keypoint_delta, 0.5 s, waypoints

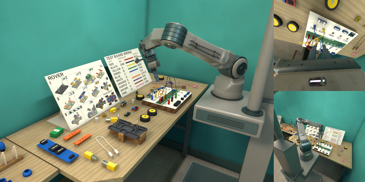R 136 436 1275, 33 94 -3, 8 0 100, 21. Base. Camera 609, 1 38 93, 100 -2 0

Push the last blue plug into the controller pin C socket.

R575493546420513501463513484 B500500500
